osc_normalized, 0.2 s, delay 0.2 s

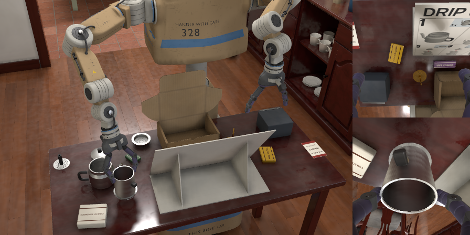R 493 -432 126, 35 14 -93, -38 93 0, 68, tips 0 -46 146, 0 39 147. L 480 97 299, 0 0 -100, 0 -100 0, 126, tips 0 75 146, 0 -74 147. Base. Camera 1451 -526 1091, -76 23 -61, 28 96 0

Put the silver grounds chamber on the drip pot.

[-0.045, -0.151, 0.175, -0.005, 0.001, 0.340, 0.16, 0.000, 0.000, 0.000, 0.000, 0.000, 0.000, 0.000, 0.000, 0.000, 0.000, 0.000, 0.000, -1.00, 0.000, 0.000, 0.000, 0.000, 0.000, 0.000, 0.000, 0.000, 0.000]
